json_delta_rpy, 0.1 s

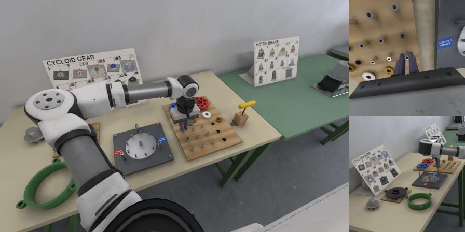R 615 -206 37, -1 0 -100, 0 100 0, 11. Base. Camera 246 -28 535, 66 -24 -72, -34 -94 0

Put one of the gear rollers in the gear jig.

{"arm": {"position": {"x": 1.2, "y": 4.6, "z": 14.2}, "grip": 0.00}}
